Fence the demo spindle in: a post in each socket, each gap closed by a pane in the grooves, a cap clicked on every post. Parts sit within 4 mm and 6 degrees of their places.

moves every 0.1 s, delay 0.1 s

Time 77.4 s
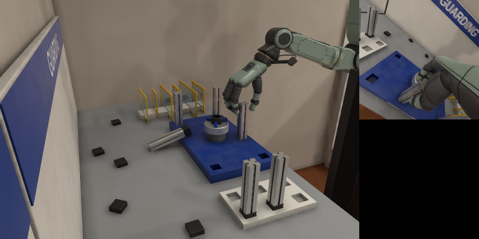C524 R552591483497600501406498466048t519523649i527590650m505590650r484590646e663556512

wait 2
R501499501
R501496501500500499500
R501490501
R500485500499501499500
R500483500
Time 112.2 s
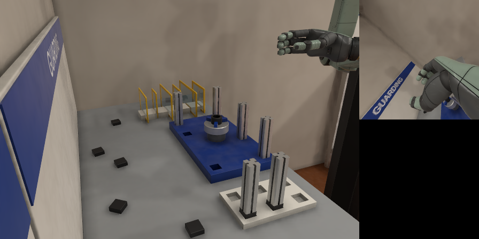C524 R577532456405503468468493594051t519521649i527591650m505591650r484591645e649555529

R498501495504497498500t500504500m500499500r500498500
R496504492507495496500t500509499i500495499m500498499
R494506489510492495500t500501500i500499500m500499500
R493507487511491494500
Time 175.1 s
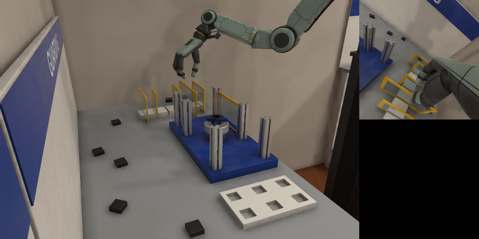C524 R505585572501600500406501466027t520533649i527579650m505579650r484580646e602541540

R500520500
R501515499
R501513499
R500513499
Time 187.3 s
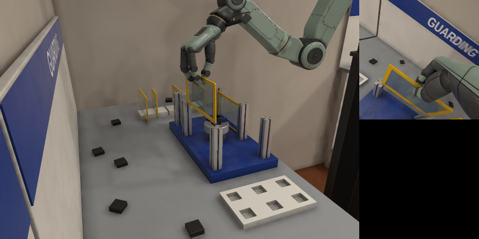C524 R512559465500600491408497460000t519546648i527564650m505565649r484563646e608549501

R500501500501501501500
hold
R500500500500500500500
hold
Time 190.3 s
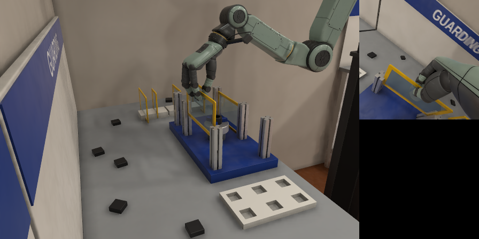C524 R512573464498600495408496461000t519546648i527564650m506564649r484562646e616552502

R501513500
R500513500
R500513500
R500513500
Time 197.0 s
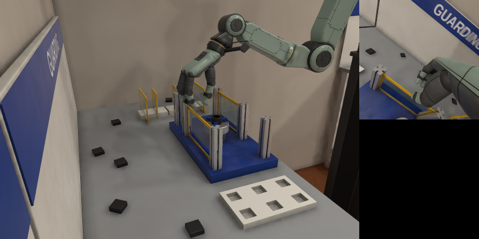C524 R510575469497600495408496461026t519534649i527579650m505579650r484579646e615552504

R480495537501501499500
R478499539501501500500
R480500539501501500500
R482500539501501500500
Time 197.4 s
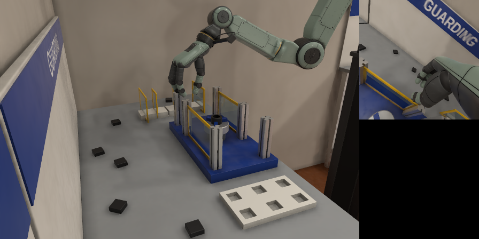C524 R501573485498600496408497461026t519534649i527579650m505579650r484579646e607549508

R482500539501501500500
R482501539
R481501539501501500500
R480500539502502500500
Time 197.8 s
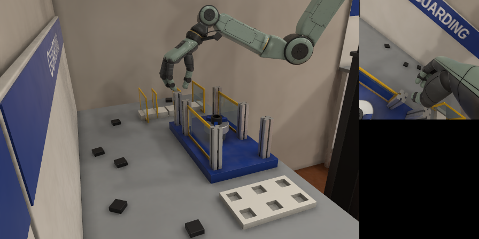C524 R493574503499600497407498462026t519534649i527579650m505579650r484579646e600545515

R479499539
R480499540501501500500
R481500540501501500500
R481501539501501500500
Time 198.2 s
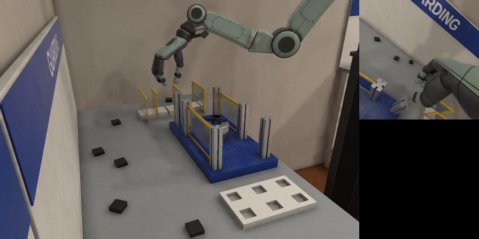C524 R484573521500600498407499464026t519534649i527579650m505579650r484579646e591539522

R482501539501501500500
R481499540501501500500
R480499540501501500500
R481501538502502500500
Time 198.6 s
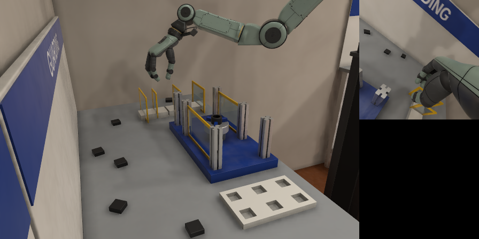C524 R476574539501600499406500465026t519534649i527579650m505579650r484579646e581530531

R482506536
R484514530
R487520524
R492519517
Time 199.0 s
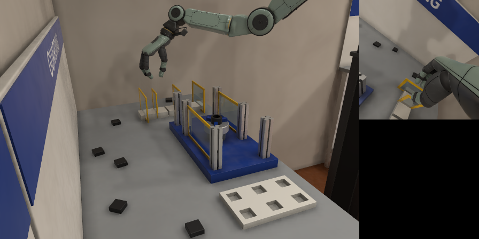C524 R468578553501600500406501466026t519534649i527579650m505579650r484579646e574520538

R495514511
R497507505
R499502501
hold
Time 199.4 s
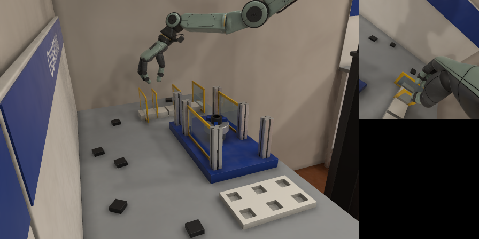C524 R466583558501600500406501467026t519534649i527579650m505579650r484579646e572517540

hold
hold
R500505499e501506499
R500513499e501514500
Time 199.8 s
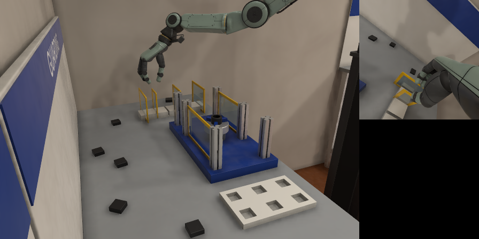C524 R466583558500600500406501467026t519534649i527579650m505579650r484579646e572517540

R500521500e501520500
R500525500e500522500
R500526500e500521500
R500522500e500520500
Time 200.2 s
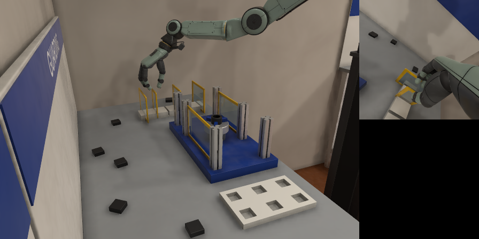C524 R466592558501600500406501467026t519534649i527579650m505579650r484579646e572525540

R500518500e500520500
R500514500e501522500
hold
hold
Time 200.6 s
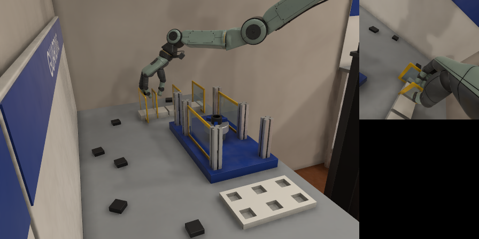C524 R466601558500600500406501467026t519534649i527579650m505579650r484579646e572534540

hold
hold
hold
Rt500503500i500498500m500498500r500497500
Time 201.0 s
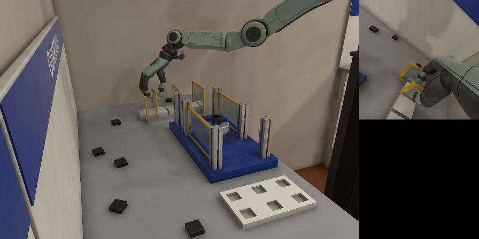C524 R466601558500600500406500467026t519534649i527579650m505579650r484579646e572535540

Rt500506500i500494500m500494500r500494500
Rt500506500
Rt500505500i500494500m500494500r500494500
Rt500505500i500494500m500494500r500494500
Rt500505500i500494500m500494500r500494500
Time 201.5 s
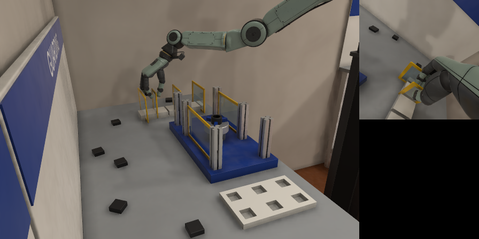C524 R466601558500600500406501467013t520540649i527572650m505572650r484572646e572535540

Rt500505500i500494500m500494500r500494500
Rt500505500i500494500m500494500r500494500
Rt500505500i500494500m500494500r500495499
Rt500503499i500498499m500499499r500495499
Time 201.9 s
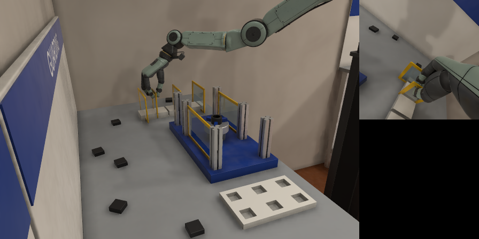C524 R466601558500600500406501467002t520545649i528565651m505565651r484565646e572535540

Rt501508497i499496498m500499498r500496500
Rt501513495i499495497m501498498r500499499
Rt501515495i499494497r500498499
Ri500493497m500496498r500497499
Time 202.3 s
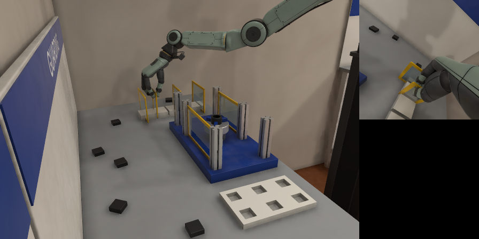C524 R466601558500600500406501466000t520545649i527564650m505565650r484563646e572535540

Rr500498499
Rm500496499r501497499
Rr501497499
R500499500
R500497500
R500494500
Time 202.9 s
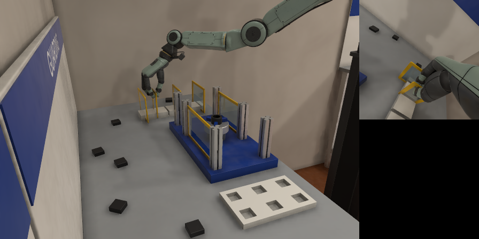C524 R466600558500600500406501466000t520546649i527564650m505564650r484564646e572535540

R501490500
R501487500
R500485500
R500485501
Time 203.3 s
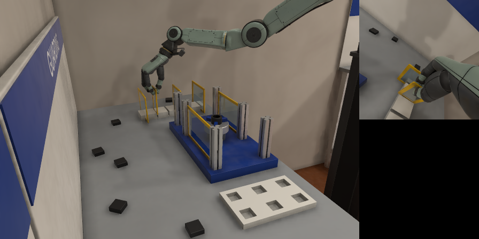C524 R466595558500600500406500466000t520546649i527564650m505564650r484563646e572535540

R500486501
R500487500
R500487499
R500487499
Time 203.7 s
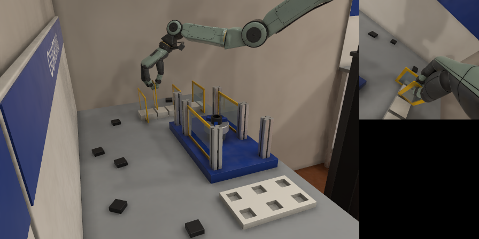C524 R466589558500600500406500467000t520546649i527565650m505564650r484562646e572535540

R500489500
R499492500
hold
hold
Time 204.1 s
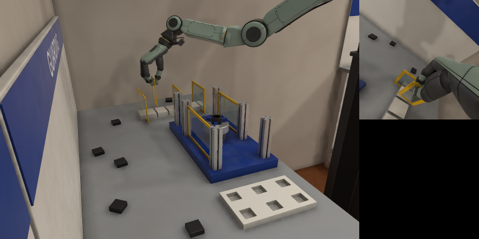C524 R466586558500600500406500467000t520546649i527565650m505564650r484562646e572535540

hold
R500492500
R500483500
R500471500
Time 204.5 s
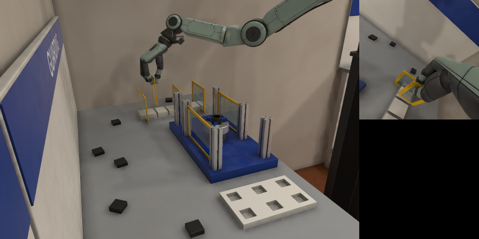C524 R466582558500600500406500467000t520546649i527565650m505564650r484562646e572534540

R501463499
R500455498
R502453495
R508458486
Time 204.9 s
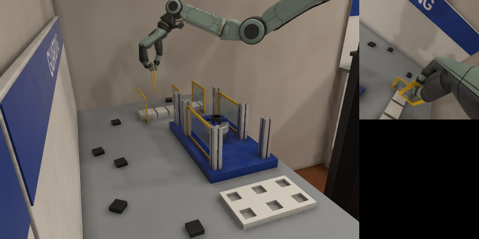C524 R466566557500600501406500467000t520546649i527565650m505564650r484562646e570532541

R514467476
R518477468500499500500
R521487462500498500500
R524497459500498499500
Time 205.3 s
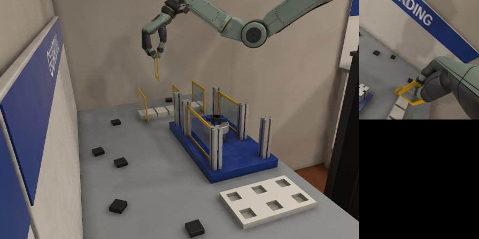C524 R473553546499600501406499466000t520546649i527565650m505564650r484562646e571535537

R526503458499497499500
R526504458499496500500
R525502458500497500500
R526502457500497499500
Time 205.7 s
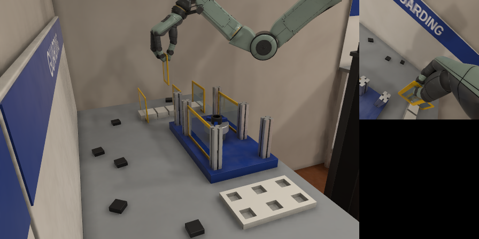C524 R484554528498600501408499462000t520546649i527565650m505564650r484562646e578545528

R526503457500497499500
R524505460499497500500
R521508465499497500500
R515510475
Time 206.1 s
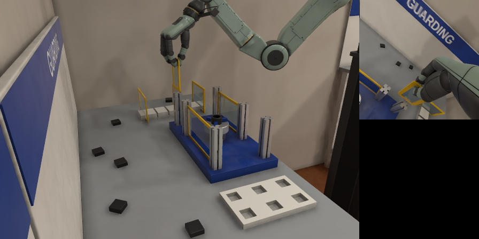C524 R496556508497600501409498458000t520546649i527565650m505564650r484562646e587555517

R508510484
R503506492
R501502498
hold
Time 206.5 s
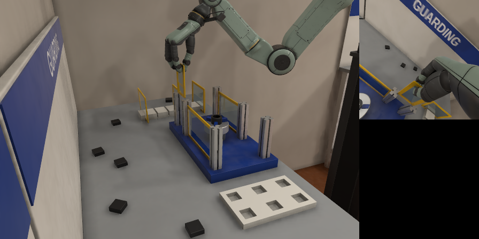C524 R498558504498600501409498458000t520546649i527565650m505564650r484562646e590557515

Rr500497499
hold
R501500500
R502500500
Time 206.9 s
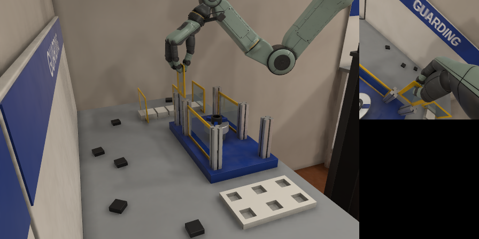C524 R498558504498600501409498458000t520546649i527565650m505564650r484561646e590557515

R502501500
R502501500501500501500
hold
R500500500500500500500
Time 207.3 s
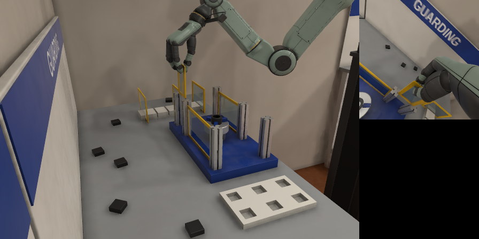C524 R499559504497600501410498458000t520546649i527565650m505563650r484561646e591558515

hold
R500502500
hold
R501502500
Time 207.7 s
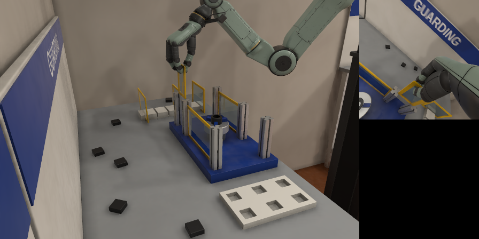C524 R499559504497600501409498458000t520546649i527565650m505563650r484561646e591558515

hold
R500502500
hold
R500500500
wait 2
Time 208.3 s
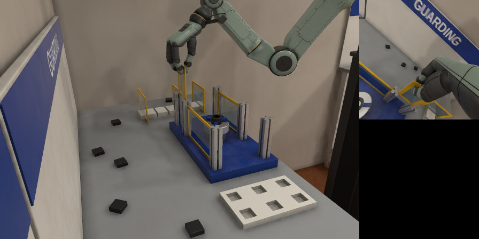C524 R499560504497600501409498458000t520546649i527565650m505563650r484561646e591558515

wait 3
R500499500
R500498500
R499498500
R499498500500499500500
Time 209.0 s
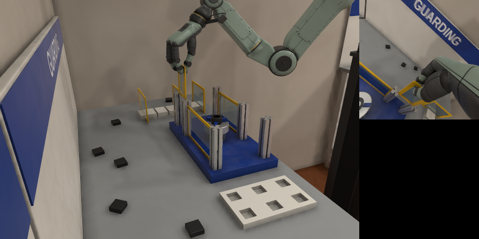C524 R499559504497600501409498458000t520546649i527565650m505563650r484561646e591558515

R499499500
R499499501499499500500
hold
hold
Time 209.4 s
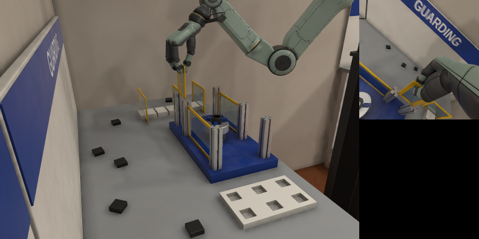C524 R498559504497600500410498456000t520546649i527565650m505563650r484561646e590557515

hold
hold
R500500499501499500500
hold
hold
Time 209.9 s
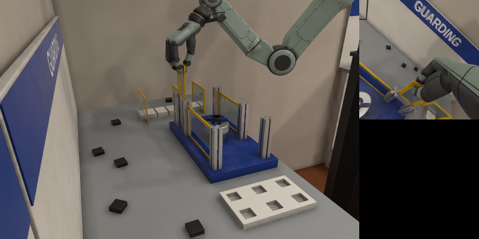C524 R498559504497600501411498455000t520546649i527565650m505563650r484561646e590557515

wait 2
R500500500
R500501500
R500502500
R500502500
R500502500
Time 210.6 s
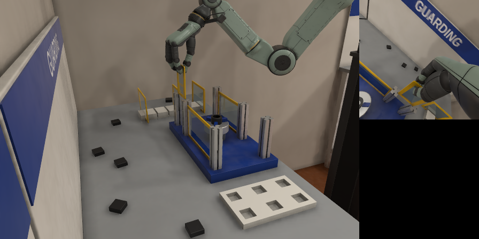C524 R498560504497600501411498455000t520546649i527565650m505563650r484561646e590557515

hold
R500501500
R500502500
hold
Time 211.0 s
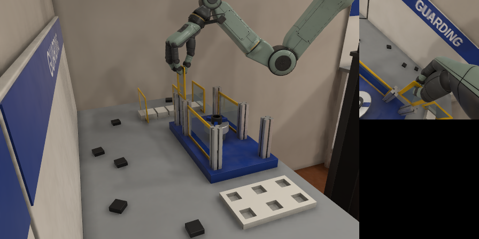C524 R498560504497600501411498455000t520546649i527565650m505563650r484561646e591558515

hold
hold
R500502499
R499505499t499513495i499493498r501497499
R500509500
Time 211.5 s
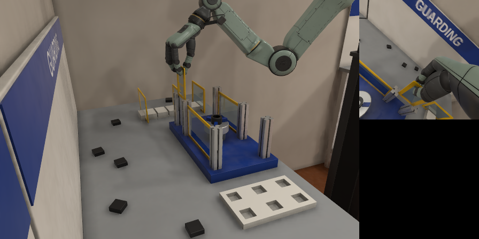C524 R498561504497600501411498455000t520546649i527565650m505563650r484561646e591558515

R501513500
R501516500
R500516501499500501500
R500514501
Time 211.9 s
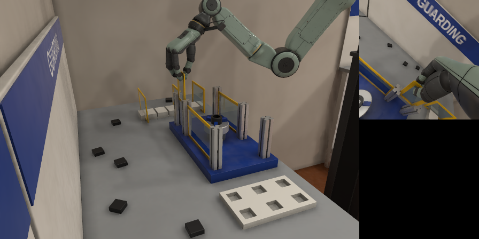C524 R498568504497600501411498455000t520546648i527565650m505563650r484560645e595560515

R500514500500500500500
R500514499
R500514499
R500515500
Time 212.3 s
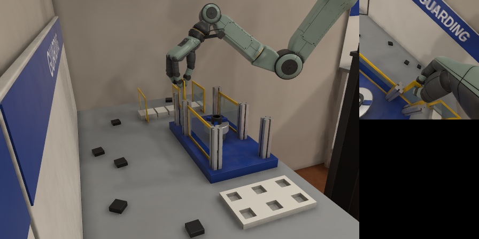C524 R498573504497600500411498455000t520546648i527565650m505563650r484560645e597561515

R501515500
R500514500
R500512501
R500509501
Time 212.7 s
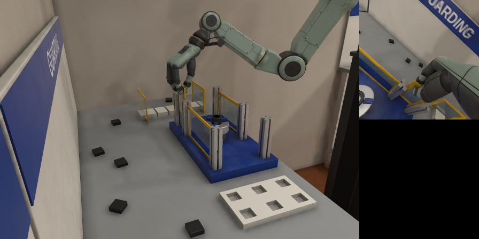C524 R498580504497600500411498455000t520546648i527565650m505563650r484560645e601563514

R500506500
R500503500
hold
hold
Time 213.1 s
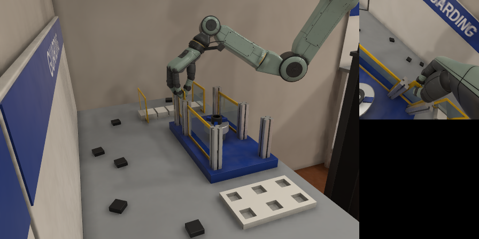C524 R498583504497600500411497455000t520546648i527565650m505563650r484560646e601564514

R500502500
R500504500
R500506500
R500508499
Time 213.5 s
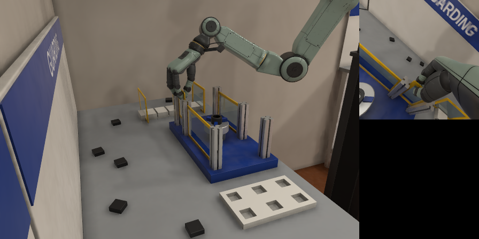C524 R498584504497600500411497455000t520546648i527565650m505563650r484560646e602564514

R500509499
R500509500
R500510500
R501509500
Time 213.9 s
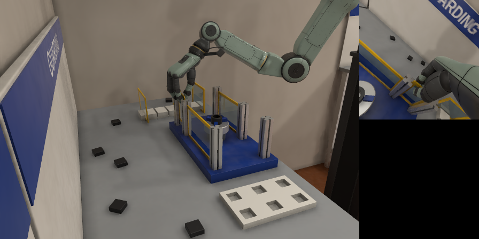C524 R498589504497600500411498455000t520546648i527565650m505563650r484560645e603565514

R501507500
R500505500
R500505500
R500505499
